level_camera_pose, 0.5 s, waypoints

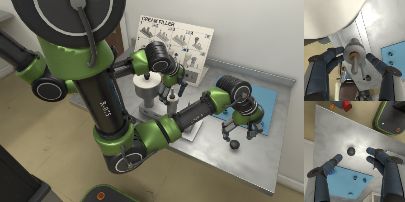R 282 630 432, 0 100 0, -100 0 6, 58, tips 0 -38 146, 12 37 146, -12 37 146. L 58 597 603, -1 100 0, 83 0 56, 51, tips 0 37 145, 12 -32 147, -12 -30 147. Base. Camera 754, -3 71 70, 100 4 0
R570658358500600500400500506058t500500500i500500500m500500500 L515649401499600500583500556051t500500500i500500500m500500500 B500500500

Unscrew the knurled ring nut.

R571658358500600500400500506058 L515649401500600500477500597029t500484496i500512497m500512497
